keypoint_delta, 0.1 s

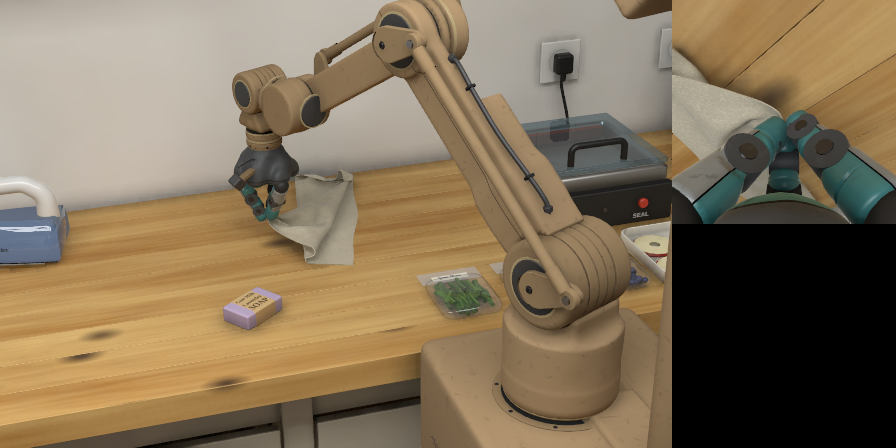R -144 821 1736, 0 100 0, -58 0 82, 0, tips 0 -7 118, 11 6 121, -9 5 119. Camera 885, -2 44 90, 100 4 0

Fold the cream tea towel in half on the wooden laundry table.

R503485498502501491498501509t500520482i475486475m522487477
